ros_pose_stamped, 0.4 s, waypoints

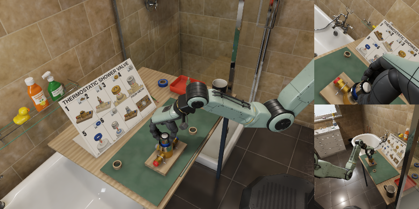R 642 292 960, 0 0 -100, 100 0 0, 32, tips 19 28 149, 31 79 150, 8 80 150, -13 51 67. Camera 342 872 1691, 36 -67 -65, -91 -41 -9
pose: {position: {x: 0.6419, y: 0.2920, z: 0.9599}, orientation: {x: -0.709, y: -0.705, z: -0.001, w: 0.000}}
gripper: {position: 0.0324}
thumb: {thumb_x: 0.0191, thumb_y: 0.0281, thumb_z: 0.1487}
index: {index_x: 0.0314, index_y: 0.0790, index_z: 0.1499}
middle: {middle_x: 0.0084, middle_y: 0.0800, middle_z: 0.1495}
ring: {ring_x: -0.0135, ring_y: 0.0513, ring_z: 0.0674}

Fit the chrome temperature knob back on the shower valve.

pose: {position: {x: 0.6425, y: 0.2925, z: 0.9547}, orientation: {x: -0.709, y: -0.705, z: -0.001, w: 0.000}}
gripper: {position: 0.0174}
thumb: {thumb_x: 0.0232, thumb_y: 0.0611, thumb_z: 0.1385}
index: {index_x: 0.0287, index_y: 0.0619, index_z: 0.1443}
middle: {middle_x: 0.0073, middle_y: 0.0661, middle_z: 0.1442}
ring: {ring_x: -0.0134, ring_y: 0.0509, ring_z: 0.0676}
